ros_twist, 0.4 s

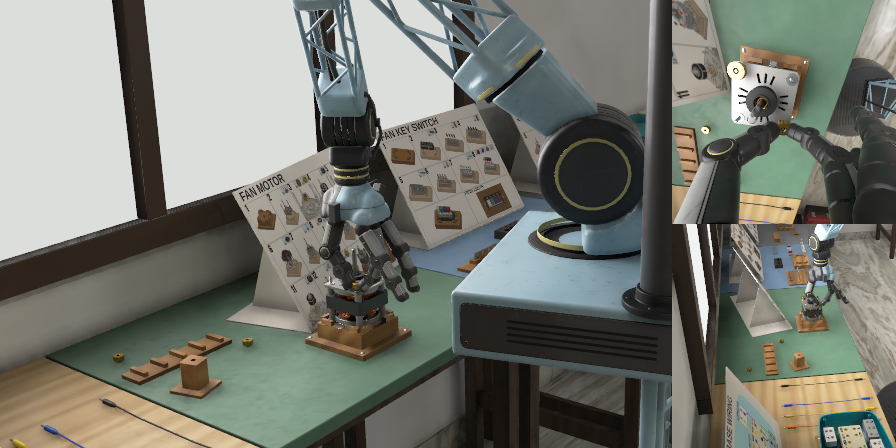R 505 -224 936, 0 0 -100, -99 16 0, 6, tips 0 -17 175, 30 95 176, 0 12 178, -30 108 170. Base. Camera -184 1257 1524, 42 -86 -29, -90 -42 -6

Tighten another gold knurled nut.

twist: {linear: {x: -0.001, y: 0.001, z: 0.000}, angular: {x: 0.00, y: 0.00, z: 0.00}}
gripper: {position: 0.008}
thumb: {thumb_x: 0.000, thumb_y: -0.022, thumb_z: 0.006}
index: {index_x: 0.000, index_y: 0.000, index_z: 0.000}
middle: {middle_x: 0.000, middle_y: 0.042, middle_z: 0.016}
ring: {ring_x: 0.000, ring_y: 0.000, ring_z: 0.000}
cmd_vel: {linear: {x: 0.000, y: 0.000}, angular: {z: -0.002}}
